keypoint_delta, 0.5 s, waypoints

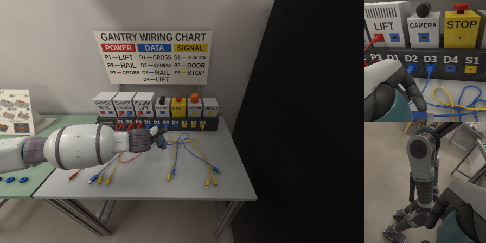R 471 594 -227, 0 100 -4, -100 0 2, 12, tips 24 36 133, 26 81 136, 8 54 93. L -100 530 502, 41 89 22, 41 4 -91, 2, tips 18 -41 133, 27 -72 136, 9 -56 78. Base. Head 0 37. Camera 606, 0 60 80, 100 0 0

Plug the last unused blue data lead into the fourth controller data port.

R500500500496500500505500500t500499500i500499500m500500500 L469497489501497431526499425t506482492i504518488m500500500 B500500500 E499500
